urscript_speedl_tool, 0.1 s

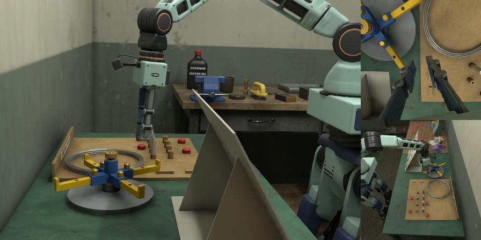R -87 263 1081, -8 100 -3, -37 0 93, 26. Base. Camera 1249, 1 21 98, 100 -4 0

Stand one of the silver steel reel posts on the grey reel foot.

speedl(in_tool([-0.090, 0.115, -0.011, 0.00, 0.13, -0.03]), a=5)
rq_move(206)
set_base([0.000, 0.000, 0.00])
